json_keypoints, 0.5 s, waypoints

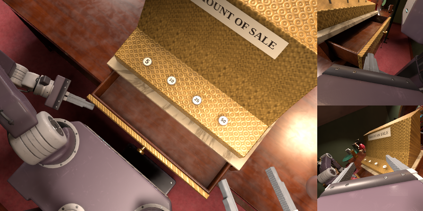R 305 -264 1420, 54 82 -20, 78 -58 -26, 110. L 209 243 1085, 32 -82 -47, -95 -30 -11, 0. Camera 191 -123 2060, 18 18 -97, 64 -77 -2
{"right": {"points": [240.0, -362.0, 1444.6, 254.4, -226.5, 1436.7, 355.2, -301.6, 1403.5]}, "left": {"points": [170.7, 341.6, 1141.6, 199.7, 239.9, 1084.0, 218.6, 246.0, 1086.2]}}

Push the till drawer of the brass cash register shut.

{"right": {"points": [241.0, -363.3, 1444.1, 255.3, -227.8, 1436.4, 356.2, -302.8, 1402.9]}, "left": {"points": [246.0, 315.1, 1166.6, 284.8, 236.5, 1084.1, 302.0, 247.0, 1084.6]}}
